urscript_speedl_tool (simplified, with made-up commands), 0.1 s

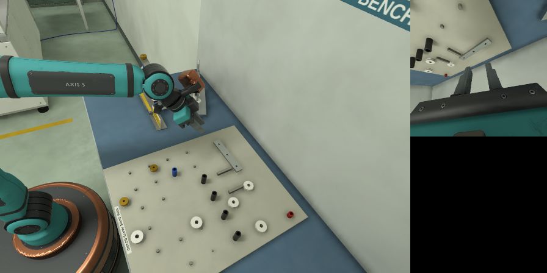R 40 549 523, 62 78 3, -5 0 100, 30. Base. Camera 701, 7 75 65, 100 -10 0

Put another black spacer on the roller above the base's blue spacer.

speedl(in_tool([0.030, -0.216, 0.081, 0.00, 0.00, 0.00]), a=5)
rq_move(186)
set_base([0.000, 0.000, 0.00])
